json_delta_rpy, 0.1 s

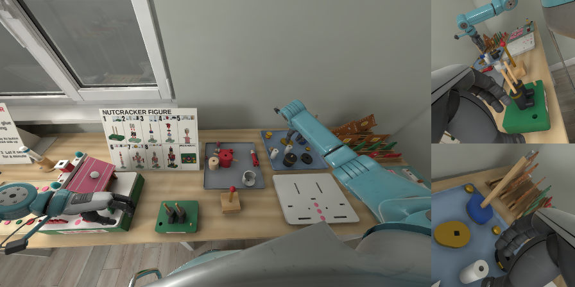R 471 -522 107, 1 3 -100, -7 -100 -3, 42, tips 15 18 124, 24 75 125, 6 76 125. L 316 224 142, -21 -29 -93, -19 95 -25, 43, tips 15 -18 124, 24 -76 126, 7 -76 126. Base. Head -16 48. Camera 111 -22 624, 64 -18 -74, -28 -96 0

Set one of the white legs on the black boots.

{"right": {"position": {"x": -0.7, "y": 0.0, "z": -3.1}, "rotation": {"roll": 0.1, "pitch": 0.2, "yaw": -0.8}}, "left": {"grip": 0.44}}
